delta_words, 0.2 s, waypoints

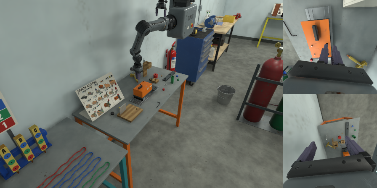R 216 436 2211, 0 100 0, 84 0 -55, 94. L -44 878 1548, 1 100 0, -66 0 75, 16. Base. Camera 1079, -1 57 82, 100 1 0

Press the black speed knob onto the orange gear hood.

R down 1 tipaway 0 L left 57 up 31 near 79 tipaway 0 B500500500
